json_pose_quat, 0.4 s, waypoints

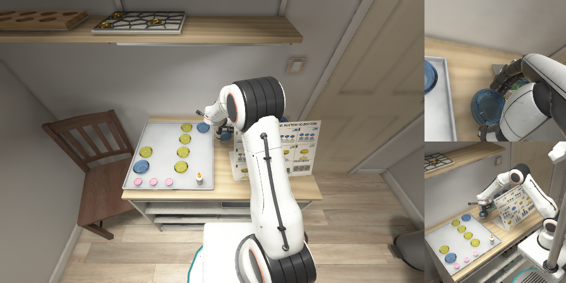R 708 76 59, 1 -1 -100, 76 -65 1, 76, tips 21 18 177, 34 116 178, 9 114 178, -14 60 80, -31 60 72. Base. Head 0 50. Camera 19 157 828, 64 0 -77, 0 -100 0
{"arm": {"position": [0.708, 0.076, 0.059], "rotation": [0.005, 0.907, 0.421, 0.002], "gripper": 0.076, "thumb": [0.021, 0.018, 0.177], "index": [0.034, 0.116, 0.178], "middle": [0.009, 0.114, 0.178], "ring": [-0.014, 0.060, 0.080], "little": [-0.031, 0.060, 0.072]}, "base": [0.000, 0.000, 0.000], "head": [-0.001, 0.881]}

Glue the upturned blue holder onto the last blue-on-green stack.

{"arm": {"position": [0.741, 0.013, 0.111], "rotation": [0.004, 0.907, 0.421, 0.001], "gripper": 0.061, "thumb": [0.022, 0.031, 0.176], "index": [0.033, 0.110, 0.178], "middle": [0.009, 0.108, 0.177], "ring": [-0.014, 0.060, 0.079], "little": [-0.030, 0.059, 0.072]}}
